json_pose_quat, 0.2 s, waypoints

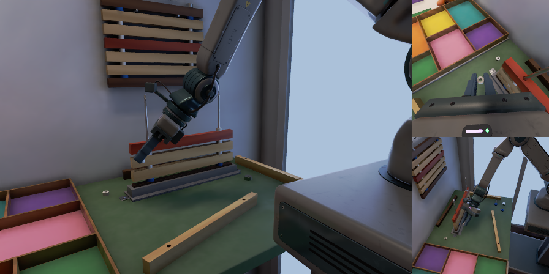R 537 312 131, 25 62 -74, 93 -37 0, 15. Base. Camera -103 461 315, 87 -45 -21, -46 -89 -1
{"arm": {"position": [0.537, 0.312, 0.131], "rotation": [0.201, -0.772, -0.524, -0.298], "gripper": 0.015}, "base": [0.000, 0.000, 0.000]}

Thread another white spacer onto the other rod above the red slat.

{"arm": {"position": [0.548, 0.302, 0.171], "rotation": [0.217, -0.743, -0.564, -0.287], "gripper": 0.011}}
